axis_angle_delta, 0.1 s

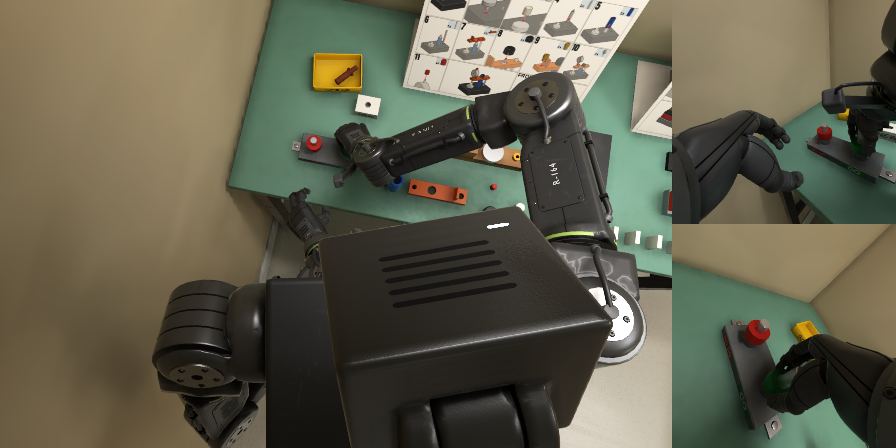R 435 29 54, 1 1 -100, 92 38 1, 29, tips 11 16 105, 20 58 105, 5 58 105, -8 36 47, -18 35 43. L 298 102 118, 55 -18 -82, -60 -76 -23, 39, tips 12 -13 104, 20 -66 105, 5 -65 105, -9 -34 56, -18 -33 50. Base. Camera 119 62 1004, 15 0 -99, -2 -100 0

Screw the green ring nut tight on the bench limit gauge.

right position: 0.0 -0.2 0.0; rotation: -0.02 0.01 -1.00 31.0; gripper: 1.4; thumb: 0.5 2.3 -0.6; index: -0.1 -0.5 -0.1; middle: 0.1 -0.6 -0.2; ring: 0.0 0.0 0.0; little: 0.0 0.0 0.0
left position: 0.0 0.1 0.0; rotation: -0.97 -0.23 0.07 0.1; gripper: 4.0; thumb: 0.0 0.1 0.0; little: 0.1 0.0 -0.1
base: 0.0 0.0 0.0
